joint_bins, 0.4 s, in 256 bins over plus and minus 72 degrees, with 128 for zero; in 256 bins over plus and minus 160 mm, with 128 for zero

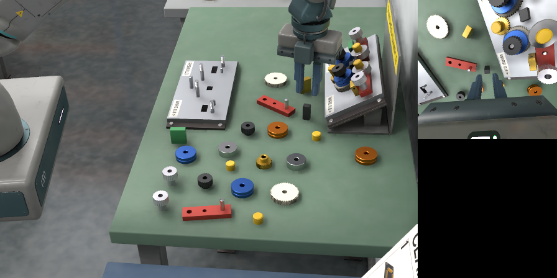R joints -4 49 11 76 -10 57 -48, 665 117 76, -1 0 -100, 91 -42 -1, 21. Torso joints 573. Base. Camera 502 -984 790, -3 80 -60, 100 -2 -7

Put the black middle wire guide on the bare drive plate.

127 133 127 130 127 119 130 49 128 128 128 128
